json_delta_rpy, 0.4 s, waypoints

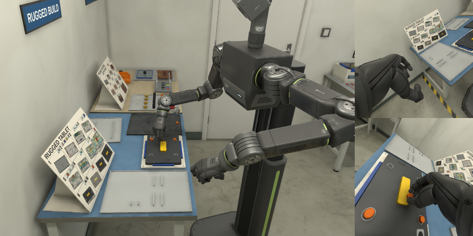R 362 -272 65, -2 7 -100, 58 81 5, 9, tips 13 29 104, 20 51 106, 5 49 105, -9 35 47, -18 35 43. L 401 373 307, -13 -28 -95, -91 42 0, 26, tips 13 -13 90, 13 -66 92, 6 -36 62, -8 -34 55, -18 -32 50. Base. Camera 729 1010 875, -30 -84 -46, -95 32 3

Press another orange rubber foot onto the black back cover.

{"right": {"position": {"x": 72.1, "y": 77.1, "z": -2.0}, "rotation": {"roll": 0.1, "pitch": 0.1, "yaw": 4.5}, "grip": 0.00, "thumb": {"thumb_x": 0.6, "thumb_y": 9.7, "thumb_z": -3.5}, "index": {"index_x": -1.0, "index_y": -5.6, "index_z": -1.5}, "middle": {"middle_x": 0.0, "middle_y": -4.7, "middle_z": -2.4}, "ring": {"ring_x": -0.2, "ring_y": 0.1, "ring_z": -0.1}, "little": {"little_x": 0.3, "little_y": 0.0, "little_z": -0.2}}, "left": {"position": {"x": -0.8, "y": 0.6, "z": -0.1}, "rotation": {"roll": 0.2, "pitch": -0.1, "yaw": -0.2}, "grip": 0.31, "index": {"index_x": 0.2, "index_y": 0.7, "index_z": 0.0}, "middle": {"middle_x": 0.0, "middle_y": 0.0, "middle_z": 0.1}, "ring": {"ring_x": -0.1, "ring_y": -0.5, "ring_z": -0.7}, "little": {"little_x": -0.7, "little_y": -1.3, "little_z": -1.4}}, "base": {"forward": 0.3, "left": -0.3, "turn_left": 0.0}}
